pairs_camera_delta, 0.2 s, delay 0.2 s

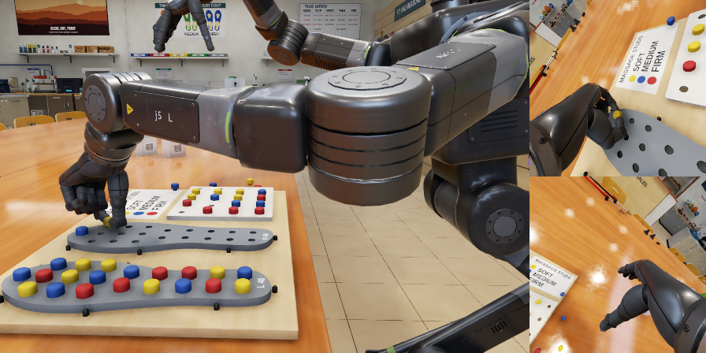R -180 -292 857, 0 97 22, -100 -2 6, 96, tips 15 -12 123, 21 106 124, 4 106 125, -13 107 122, -28 104 102. L -242 79 591, 0 98 22, 73 15 -66, 4, tips 19 -33 106, 18 -59 107, 7 -45 63, -10 -43 56, -22 -41 51. Camera 230, 1 -97 -22

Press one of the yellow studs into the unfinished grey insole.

R: position x=+0 y=+0 z=+0 rotation rx=+0.0 ry=+0.0 rz=+0.1 | L: position x=-1 y=+3 z=+0 rotation rx=+0.0 ry=+0.0 rz=+0.0 grip=-4 thumb thumb_x=+0 thumb_y=-6 thumb_z=-2 index index_x=+2 index_y=+8 index_z=-4 middle middle_x=+0 middle_y=+0 middle_z=+0 ring ring_x=+0 ring_y=+0 ring_z=+0 little little_x=+1 little_y=+1 little_z=+1
